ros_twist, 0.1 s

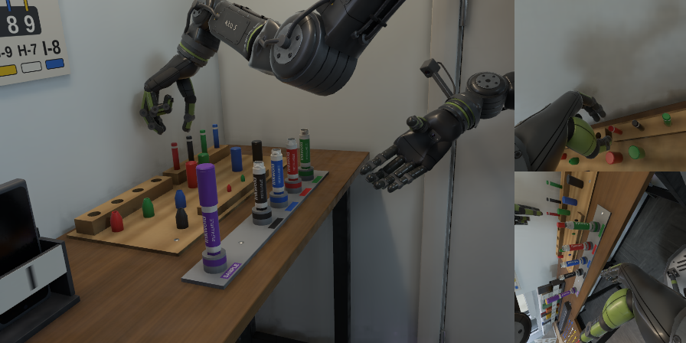R 233 113 833, -6 100 8, 61 10 -79, 96, tips 15 -12 123, 21 106 124, 4 106 125, -13 107 122, -28 104 102. L 611 267 858, 0 0 -100, -77 -64 0, 34, tips 15 -22 124, 24 -72 125, 7 -71 125, -10 -40 66, -22 -40 59. Camera -161 775 1045, 70 -65 -30, -70 -71 -6

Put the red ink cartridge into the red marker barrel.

right_twist: {linear: {x: 0.000, y: 0.000, z: 0.000}, angular: {x: 0.00, y: 0.00, z: 0.00}}
right_gripper: {position: 0.096}
right_thumb: {thumb_x: 0.000, thumb_y: 0.000, thumb_z: 0.000}
right_index: {index_x: 0.000, index_y: 0.000, index_z: 0.000}
right_middle: {middle_x: 0.000, middle_y: 0.000, middle_z: 0.000}
right_ring: {ring_x: 0.000, ring_y: 0.000, ring_z: 0.000}
right_little: {little_x: 0.000, little_y: 0.000, little_z: 0.000}
left_twist: {linear: {x: 0.006, y: 0.006, z: -0.045}, angular: {x: 0.00, y: 0.00, z: 0.00}}
left_gripper: {position: 0.035}
left_thumb: {thumb_x: 0.000, thumb_y: 0.000, thumb_z: 0.000}
left_index: {index_x: 0.000, index_y: 0.000, index_z: 0.000}
left_middle: {middle_x: 0.000, middle_y: 0.000, middle_z: 0.000}
left_ring: {ring_x: 0.000, ring_y: 0.000, ring_z: 0.000}
left_little: {little_x: 0.000, little_y: 0.000, little_z: 0.000}
